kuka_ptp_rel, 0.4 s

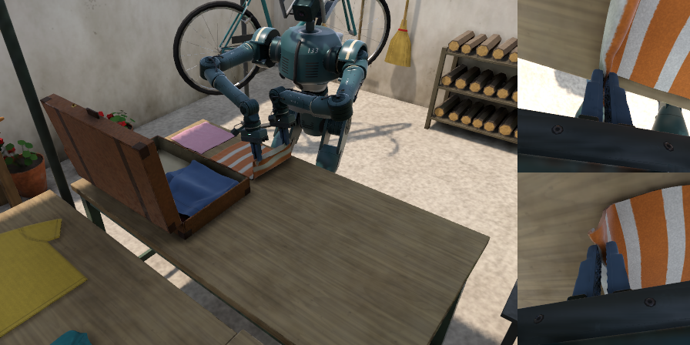R joints 87 19 -104 90 -96 60 -97, 486 5 95, 13 23 -96, -17 -95 -25, 8. L joints 78 14 -99 117 72 -99 93, 314 42 93, 10 24 -97, -17 -95 -25, 4. Torso joints 377. Base. Camera 1713 790 1013, -70 -44 -56, -52 85 -2

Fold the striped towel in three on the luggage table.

R: PTP_REL {A1 -2.25, A2 9.62, A3 -0.15, A4 6.31, A5 -1.83, A6 -6.24, A7 -2.92}
R: GRIP(7.4)
L: PTP_REL {A1 2.12, A2 -11.80, A3 -4.58, A4 -9.29, A5 3.56, A6 -0.66, A7 3.20}
L: GRIP(0.0)
